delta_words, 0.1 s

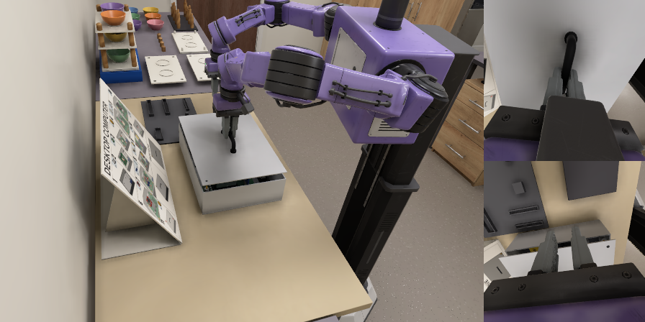R -29 585 1088, 0 100 0, 95 0 31, 24. L 10 597 876, 0 100 0, 95 0 31, 11. Base. Camera 740, 5 62 78, 100 -8 0

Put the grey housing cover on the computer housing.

R right 0 L right 1 down 5 close 11 B500500500
